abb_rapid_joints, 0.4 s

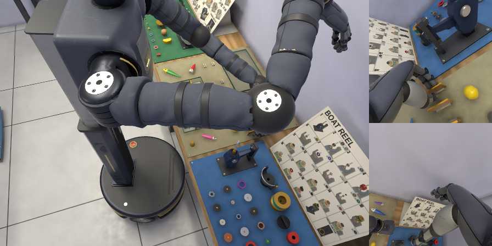R joints 101 16 -73 85 -115 97 -115, 592 -9 1304, 0 0 -100, 100 0 0, 96, tips 15 -12 123, 21 106 124, 4 106 125, -13 107 122, -28 104 102. L joints 42 12 -61 56 70 -47 -47, 559 2 799, 0 0 -100, -32 95 0, 12, tips 15 -33 124, 24 -60 125, 6 -60 125, -10 -40 66, -22 -39 59. Torso joints 818. Base. Camera 225 -563 1764, 2 53 -85, 100 1 3
T_ROB_R: MoveAbsJ [101.4,15.6,-73.1,85.4,-115.5,96.8,-115.4], vmax, fine, tool0;
T_ROB_R: g_MoveTo 96.0;
T_ROB_R: Set_thumb [14.9,-12.0,123.1];
T_ROB_R: Set_index [21.1,105.6,124.2];
T_ROB_R: Set_middle [3.9,106.2,125.3];
T_ROB_R: Set_ring [-12.5,106.7,121.6];
T_ROB_R: Set_little [-28.2,104.4,102.2];
T_ROB_L: MoveAbsJ [42.3,12.2,-61.0,56.5,70.2,-47.3,-47.0], vmax, fine, tool0;
T_ROB_L: g_MoveTo 11.8;
T_ROB_L: Set_thumb [14.8,-33.3,124.4];
T_ROB_L: Set_index [24.0,-60.0,125.0];
T_ROB_L: Set_middle [6.0,-60.2,125.2];
T_ROB_L: Set_ring [-9.6,-40.2,65.9];
T_ROB_L: Set_little [-21.7,-38.8,59.2];
Set_torso [818.0];
Set_base [0.0,0.0,0.0];

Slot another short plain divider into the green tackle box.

T_ROB_L: MoveAbsJ [42.3,12.3,-61.0,56.6,70.1,-47.2,-46.8], vmax, fine, tool0;
T_ROB_L: g_MoveTo 1.6;
T_ROB_L: Set_thumb [14.8,-38.3,124.4];
T_ROB_L: Set_index [24.0,-56.0,125.0];
T_ROB_L: Set_middle [6.0,-55.2,125.2];
T_ROB_L: Set_ring [-9.6,-40.1,65.9];
T_ROB_L: Set_little [-21.6,-38.8,59.3];
Set_base [-0.1,0.0,0.0];
